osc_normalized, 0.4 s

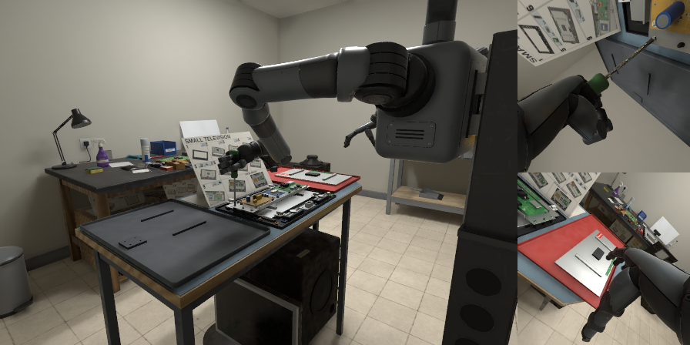R 469 -515 183, 0 0 -100, 98 21 0, 96, tips 17 -26 116, 31 121 114, 6 122 115, -20 122 111. L 573 262 174, -28 94 -19, -94 -23 25, 0, tips 23 -35 94, 25 -44 67, 6 -39 65, -13 -36 58. Base. Camera -163 804 370, 70 -68 -22, -70 -72 -1

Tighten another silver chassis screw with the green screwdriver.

[0.000, 0.000, 0.000, 0.000, 0.000, 0.000, -1.00, 0.000, 0.000, 0.000, 0.000, 0.000, 0.000, 0.000, 0.000, 0.000, 0.000, 0.000, 0.000, -0.003, 0.006, -0.024, 0.000, 0.000, 0.000, 1.00, 0.000, 0.000, 0.000, 0.000, 0.000, 0.000, 0.000, 0.000, 0.000, 0.000, 0.000, 0.000, 0.000, 0.000, 0.000]
